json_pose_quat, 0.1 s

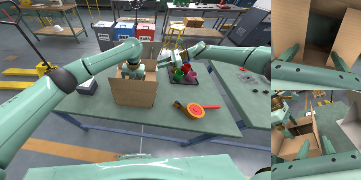R 610 -181 1014, 16 87 -47, 98 -18 0, 41. L 513 -15 961, 0 1 -100, -19 -98 -1, 100. Base. Head -3 52. Camera 145 -4 1358, 62 -4 -79, -6 -100 0
{"right": {"position": [0.610, -0.181, 1.014], "rotation": [0.328, -0.661, -0.548, -0.394], "gripper": 0.041}, "left": {"position": [0.513, -0.015, 0.961], "rotation": [0.004, -0.996, 0.094, -0.002], "gripper": 0.100}, "base": [0.000, 0.000, 0.000], "head": [-0.057, 0.906]}

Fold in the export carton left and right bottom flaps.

{"right": {"position": [0.615, -0.158, 1.011], "rotation": [0.328, -0.662, -0.544, -0.397]}, "left": {"position": [0.513, -0.014, 0.959], "rotation": [0.002, -0.995, 0.095, -0.001]}, "head": [-0.059, 0.905]}
